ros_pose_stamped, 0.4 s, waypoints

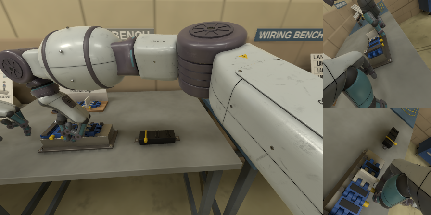R 658 307 918, -9 37 -93, 2 -93 -37, 0, tips 21 52 153, 24 69 155, 9 54 85. L 699 546 901, 1 1 -100, -32 95 1, 43, tips 21 -14 153, 21 -101 155, 9 -54 93. Base. Camera 269 -3 1250, 87 -2 -49, -3 -100 0
right_pose: {position: {x: 0.6578, y: 0.3069, z: 0.9181}, orientation: {x: -0.981, y: -0.017, z: 0.041, w: 0.189}}
right_gripper: {position: 0.0000}
right_thumb: {thumb_x: 0.0208, thumb_y: 0.0518, thumb_z: 0.1526}
right_index: {index_x: 0.0244, index_y: 0.0685, index_z: 0.1554}
right_middle: {middle_x: 0.0089, middle_y: 0.0542, middle_z: 0.0852}
left_pose: {position: {x: 0.6990, y: 0.5464, z: 0.9005}, orientation: {x: -0.165, y: 0.986, z: 0.004, w: 0.005}}
left_gripper: {position: 0.0434}
left_thumb: {thumb_x: 0.0214, thumb_y: -0.0138, thumb_z: 0.1532}
left_index: {index_x: 0.0215, index_y: -0.1012, index_z: 0.1545}
left_middle: {middle_x: 0.0087, middle_y: -0.0539, middle_z: 0.0931}
base: {forward: 0.0000, left: 0.0000, turn_left: 0.000}

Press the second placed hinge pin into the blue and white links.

right_pose: {position: {x: 0.6525, y: 0.2970, z: 0.9281}, orientation: {x: -0.981, y: -0.017, z: 0.038, w: 0.189}}
right_thumb: {thumb_x: 0.0218, thumb_y: 0.0498, thumb_z: 0.1521}
right_index: {index_x: 0.0250, index_y: 0.0680, index_z: 0.1546}
right_middle: {middle_x: 0.0089, middle_y: 0.0542, middle_z: 0.0872}
left_pose: {position: {x: 0.7004, y: 0.5466, z: 0.8995}, orientation: {x: -0.165, y: 0.986, z: 0.004, w: 0.004}}
left_gripper: {position: 0.0441}
left_thumb: {thumb_x: 0.0214, thumb_y: -0.0132, thumb_z: 0.1532}
left_index: {index_x: 0.0214, index_y: -0.1013, index_z: 0.1545}
left_middle: {middle_x: 0.0087, middle_y: -0.0540, middle_z: 0.0932}
base: {forward: 0.0003, left: 0.0001, turn_left: 0.000}
